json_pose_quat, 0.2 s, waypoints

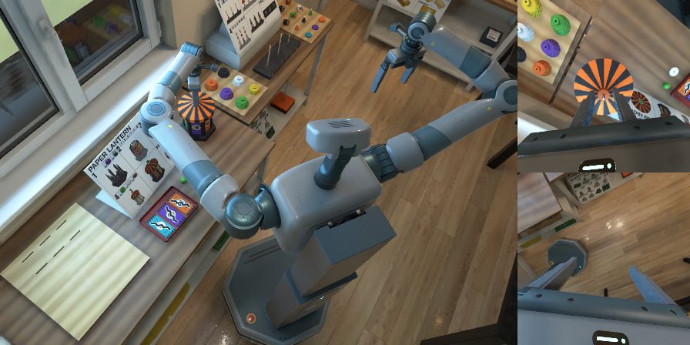R 360 -484 475, 0 0 -100, 0 -100 0, 128. L 750 148 212, 0 0 -100, -96 29 0, 42. Base. Camera -291 456 1490, 42 -28 -87, -41 -91 9
{"right": {"position": [0.360, -0.484, 0.475], "rotation": [0.001, -1.000, 0.000, 0.001], "gripper": 0.128}, "left": {"position": [0.750, 0.148, 0.212], "rotation": [0.002, 0.595, -0.804, 0.000], "gripper": 0.042}, "base": [0.000, 0.000, 0.000]}

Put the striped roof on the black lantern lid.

{"left": {"rotation": [0.001, 0.595, -0.804, 0.001]}}
